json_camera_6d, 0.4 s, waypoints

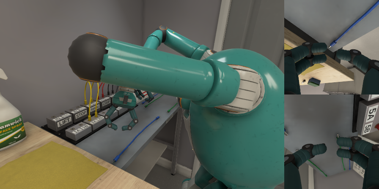R 12 28 916, 5 73 68, -75 -42 51, 17, tips 0 -17 130, 12 17 131, -12 16 131. L -86 134 597, -18 98 -5, 97 18 19, 16, tips 0 17 129, 12 -16 131, -12 -16 131. Base. Camera 1262, 3 -94 -33
{"right": {"position": [0.012, 0.028, 0.916], "rotation": [-0.659, 0.534, -0.530, -0.751, -0.424, 0.506], "gripper": 0.017, "thumb": [0.000, -0.017, 0.130], "index": [0.012, 0.017, 0.131], "middle": [-0.012, 0.016, 0.131]}, "left": {"position": [-0.086, 0.134, 0.597], "rotation": [-0.192, 0.014, 0.981, 0.966, 0.181, 0.187], "gripper": 0.016, "thumb": [0.000, 0.017, 0.129], "index": [0.012, -0.016, 0.131], "middle": [-0.012, -0.016, 0.131]}, "base": [0.000, 0.000, 0.000]}

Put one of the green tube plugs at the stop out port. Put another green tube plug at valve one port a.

{"right": {"position": [0.012, 0.028, 0.916], "rotation": [-0.659, 0.533, -0.531, -0.751, -0.425, 0.506], "gripper": 0.017, "thumb": [0.000, -0.018, 0.130], "index": [0.012, 0.016, 0.131], "middle": [-0.012, 0.017, 0.131]}, "left": {"position": [-0.086, 0.134, 0.598], "rotation": [-0.192, 0.014, 0.981, 0.966, 0.182, 0.186], "gripper": 0.016, "thumb": [0.000, 0.018, 0.129], "index": [0.012, -0.016, 0.131], "middle": [-0.012, -0.016, 0.131]}, "base": [-0.009, 0.000, -0.147]}
